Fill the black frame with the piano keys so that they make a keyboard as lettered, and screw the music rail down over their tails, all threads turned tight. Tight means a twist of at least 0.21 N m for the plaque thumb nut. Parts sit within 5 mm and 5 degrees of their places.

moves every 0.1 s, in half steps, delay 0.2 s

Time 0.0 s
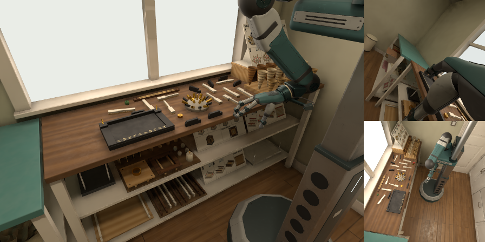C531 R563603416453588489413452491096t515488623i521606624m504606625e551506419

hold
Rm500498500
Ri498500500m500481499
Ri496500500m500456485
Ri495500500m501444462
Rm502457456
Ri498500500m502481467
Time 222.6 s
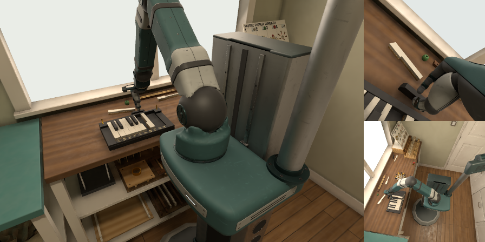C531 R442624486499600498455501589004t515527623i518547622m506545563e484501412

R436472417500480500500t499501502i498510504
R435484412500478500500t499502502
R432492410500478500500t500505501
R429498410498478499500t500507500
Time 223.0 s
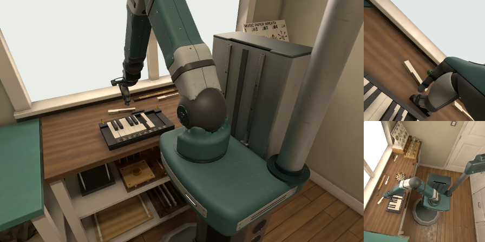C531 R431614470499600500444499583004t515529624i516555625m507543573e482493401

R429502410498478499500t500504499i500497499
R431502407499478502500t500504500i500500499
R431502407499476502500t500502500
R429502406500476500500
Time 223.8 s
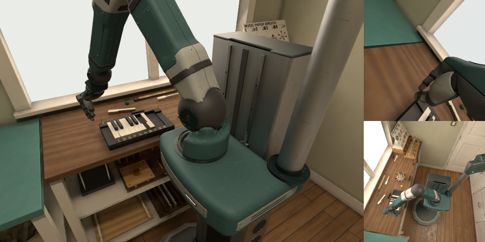C531 R402613432500600499419500558000t515537625i516557626m506543574e472491387

R431500407499478502500
R431502407500478500500
R433502408500478500500
R436500410500480500500
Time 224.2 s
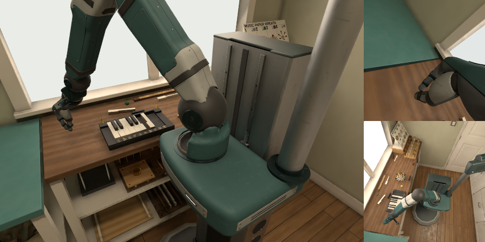C531 R388614413499600499410500543000t515537625i516557626m506543574e465493380

R445500425499484502500
R458500443499488502500
R478500467
R494500487500498500500
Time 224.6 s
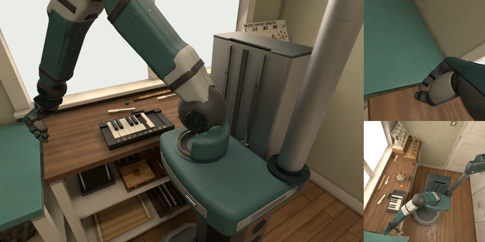C531 R375614396500600499405500530000t515537625i516557626m506543574e460496374

R499500494
hold
hold
hold
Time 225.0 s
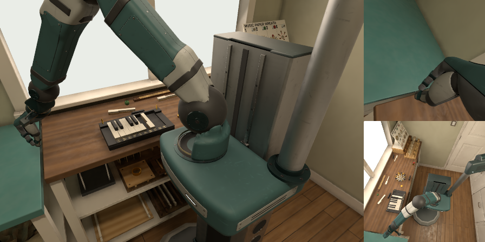C531 R373614393500600499404500528000t515537625i516557626m506543574e459496374

B497500500
B488500500
B475500500
B463500499
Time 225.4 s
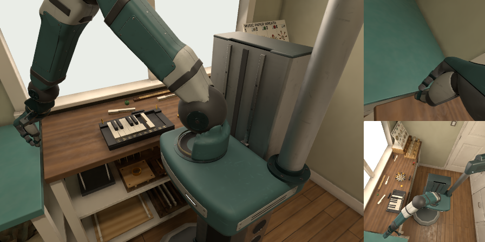C531 R374614393500600499404500528000t515537625i516557626m506543574e461496375

B453500499
B445500499
B439500499
B437500499
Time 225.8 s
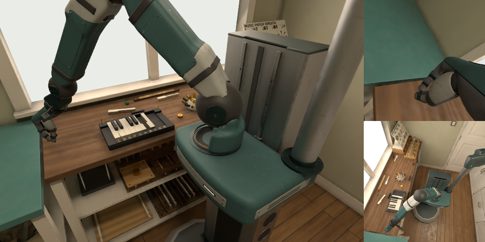C531 R389614403500600499404500529000t515537625i516557626m506543574e478496385

B438500499
B442500499
B448500499
B458500499
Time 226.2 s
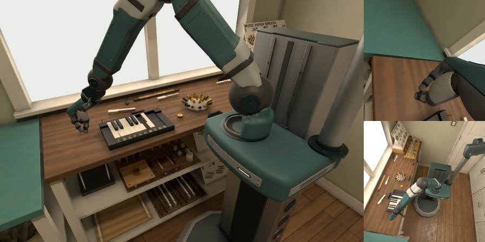C531 R412614417499600498404500529000t515537625i516557626m506543574e501496399

B468500499
B481500500
hold
hold
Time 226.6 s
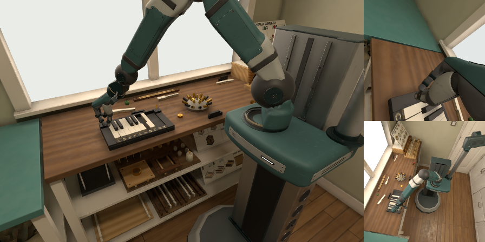C531 R427614426499600498404500529000t515537625i516557626m506543574e513496407

hold
hold
R524500515489518495500t500498500i500502500
R544504528478536491500t500487500i499513500
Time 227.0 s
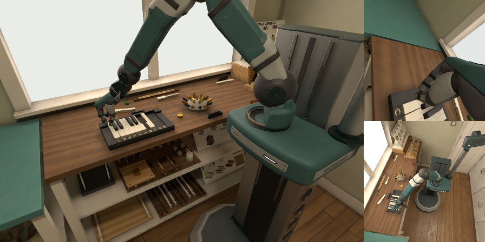C531 R427614427500600498404500529000t515537625i516557626m506543574e513496407

R559504537472546487500
R566504542471552486500
R569506544471556486500
R569506544472558487500
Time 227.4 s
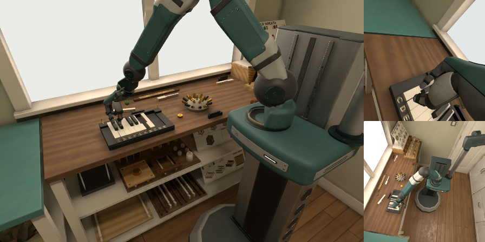C531 R437614432504598481416513553014t515526625i515567626m506543574e518493410

R570506542472558487500
R569504544475558487500
R570506542476558485500
R570506542478560486500
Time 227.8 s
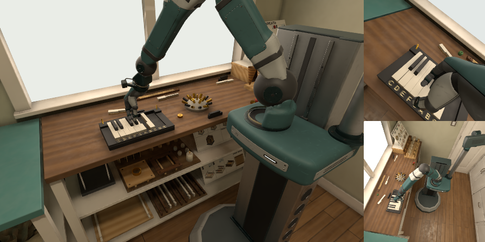C531 R452615439499592460448533579017t515524624i515569626m507543574e523491414

R570506542480560487500
R572504540481560486500
R570504539481560486500
R569506536482560487500
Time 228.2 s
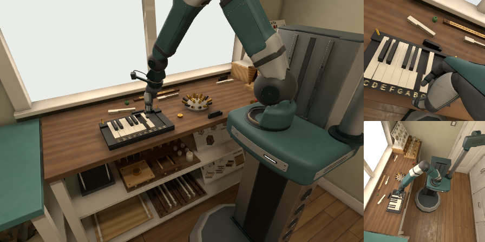C531 R467616447487585449491550586017t515524624i515570626m507543574e528490419

R569506536484560485500
R568504535484560485500
R566504534486562484500
R567504533486562484500
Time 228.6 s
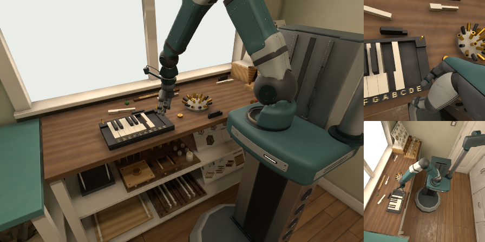C531 R481617455471580448534559573017t515524624i515570626m507543574e532489423

R565504532487560483500
R564504530486560482500
R562504529487562480500
R560506528488562481500
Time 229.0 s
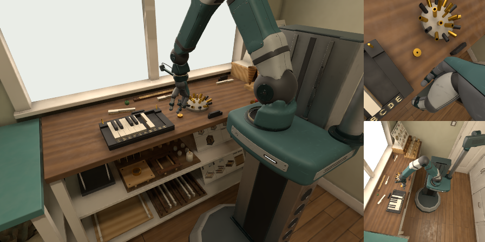C531 R495618463458580457569559542017t515524624i515570626m507543574e536490429

R560504528489560479500
R557502529488560478500
R557504529489560476500
R557504529489558476500
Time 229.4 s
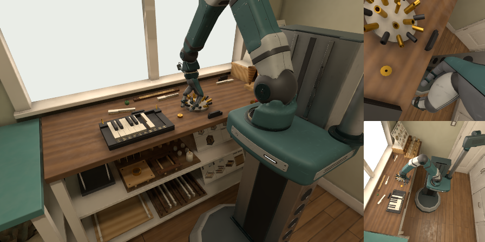C531 R510619470453583471587549499017t515524624i515570626m507543574e540492435

R557504529488558474500
R557504529488558474500
R559504530489556472500
R558504532488556471500
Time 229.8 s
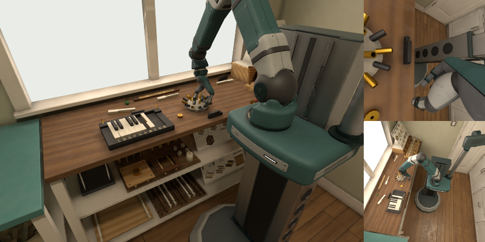C531 R524620478459590483585530456017t515524624i515570626m507543574e544497444

R558504532487556468500
R554510531489552469500
R537530523492536479500
R520546513494520487500
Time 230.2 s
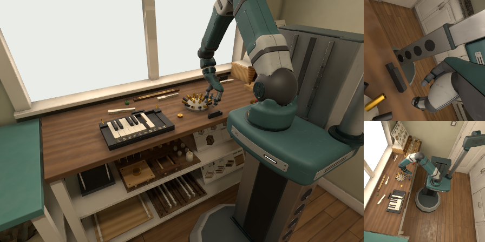C531 R538621485474596489562508422017t515524624i515570626m507543574e549504453

R507534504
R500512500501502498500
hold
R498500499
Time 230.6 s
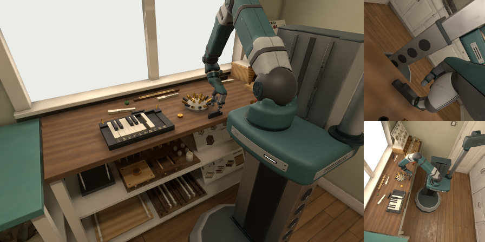C531 R542628488481598488551500414017t515524624i515570626m507543574e550510458

R498504499
R498520496
R498538496501500498500
R497540498
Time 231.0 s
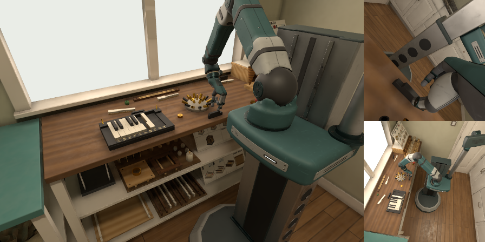C531 R542629488481598489551500414017t515524624i515570626m507543574e549511459

R498530499
R501516498
hold
hold
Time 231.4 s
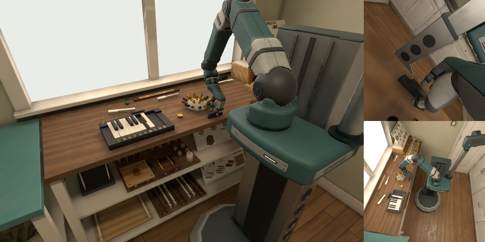C531 R542636487482598489551500414017t515524624i515570626m507543574e548515461

Rt500506500i500493500
hold
Rt500506500i500492500
Rt500505500i501492500
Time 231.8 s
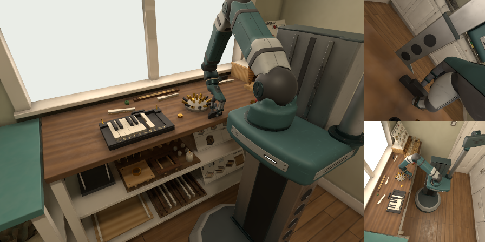C531 R542636487482598490551500414011t515528625i515565626m507543574e548515461

Rt500504500
Rt500505500i501495499
Rt500505500
Rt500503499i500495498
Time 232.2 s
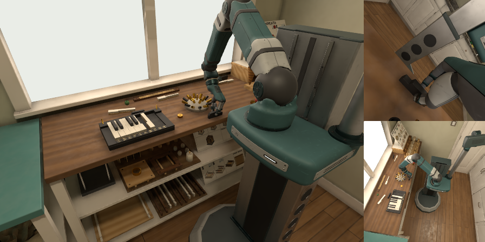C531 R542636487482598490551500414003t515533625i516558626m507543574e548515461

Rt500506498i501491498m500500498
Rt501509496i502487496m500500497
R500496500t501510496m500500497
R500478500t501512496i502488496m500500497
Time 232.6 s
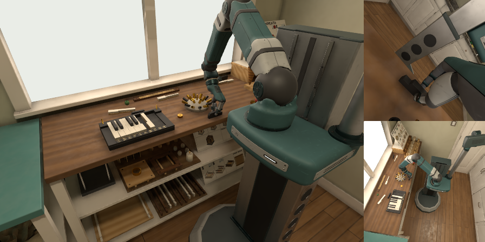C531 R542636487482598490551500414001t515533624i516556626m507543573e548515461

R498456499m500500497
R490432496500496500500t501511497m500500497
R478416491500492500500m500500497
R453422480498486499500
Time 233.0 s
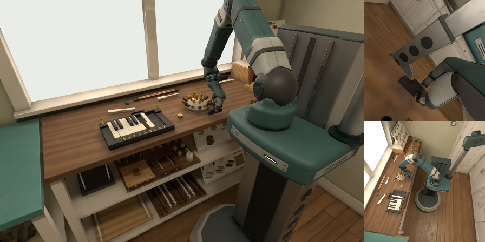C531 R541627487482598490552501415001t515533624i516556626m507543569e549509457

R430436472498478499500m500500497
R417456467498474499500
R412470464500472500500m500500497
R409480464499470502500
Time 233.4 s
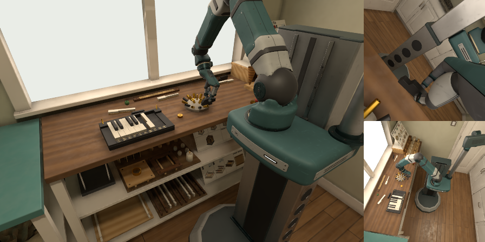C531 R527613481484598487564500423001t515533624i516556626m507544566e541501447

R409488464499470502500
R409496464499472502500m500501498
R409498464500472500500
R409498464499472502500
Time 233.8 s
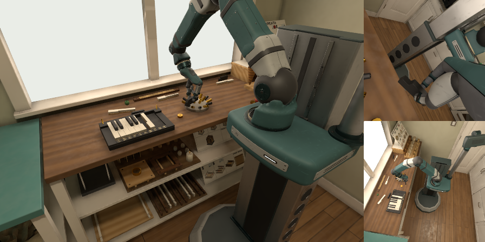C531 R506610472488598484580500439001t515533624i516556626m507544564e529501441

R409500464499474502500
R408500466500476500500
R406502465500476500500
R408500466499476502500
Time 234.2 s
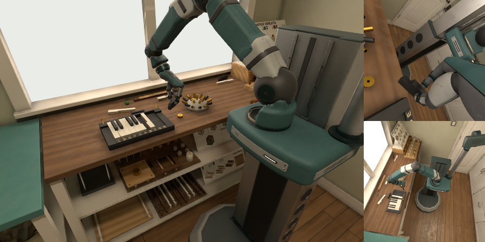C531 R485610463491598481590500457002t515533624i516556626m507545563e517506435

R408500466499478502500
R411500465499480502500
R414500467499482502500
R429500474501486503500
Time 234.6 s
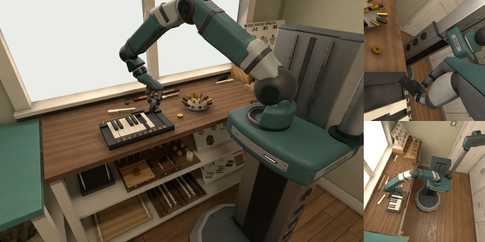C531 R465610455495598480596499473002t515533624i516556626m507545563e505515429

R448500481501490503500
R473500490
R493500500500498500500
hold
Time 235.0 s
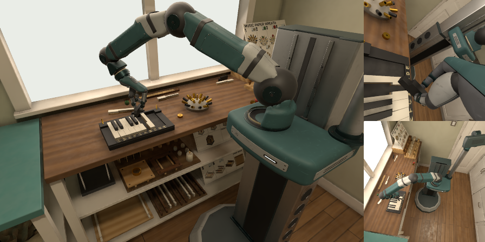C531 R453610449496598480598500481002t515533624i516555626m507545563e499522426

hold
hold
hold
R502500501500500500500
hold
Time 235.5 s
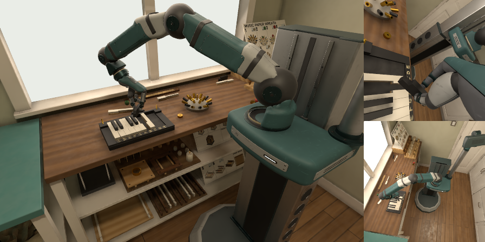C531 R453610450496598479598500481002t515533624i516555626m507545563e499522426

hold
hold
Rt503511497i502489496 B498500500
B492500500
B484500500
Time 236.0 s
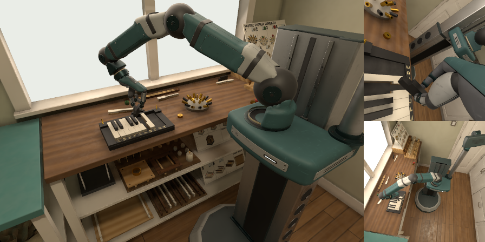C531 R453610450496598479598500481002t515533624i516555626m507545563e499522426

B475500500
B467500500
B459500500
B452500500
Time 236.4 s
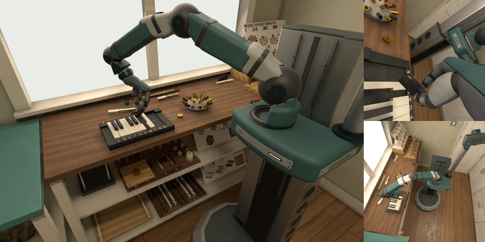C531 R460610454496598479598500481002t516533624i516555626m507545563e508522431

B446500500
B441500500
B437500501
B434500501
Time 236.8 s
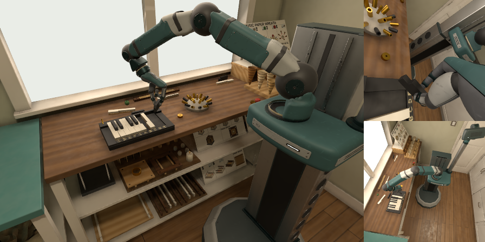C531 R478610465496598479598500481002t516533624i516555626m507545563e528522443

B431500500
B430500500
B431500501
B432500501
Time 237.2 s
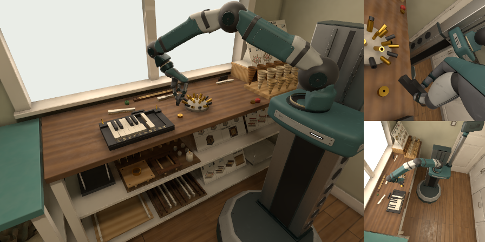C531 R504610481496598479598500481002t516533624i516555626m507545563e553522459

B433500501
B437500500
Rt500512497 B441500500
B447500500
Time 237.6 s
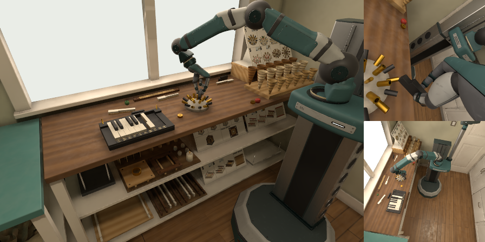C531 R529610496496598479598500481002t516533624i516555626m507545563e578522474

B453500501
B459500500
B466500500
B475500500
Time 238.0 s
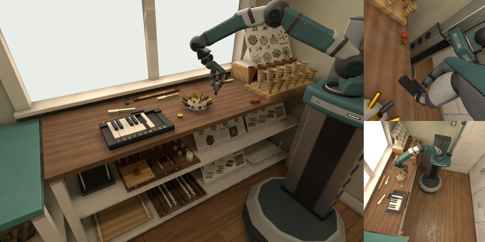C531 R548610507496598479598500481002t515533624i516556626m507545563e596522484

B484500500
B492500500
hold
hold
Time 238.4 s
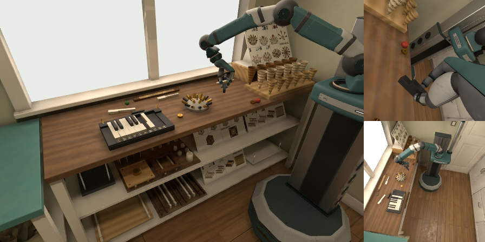C531 R557610512496598479598500481002t515533624i516556626m507545563e603522489

hold
hold
R504524500
R506552502499502497500
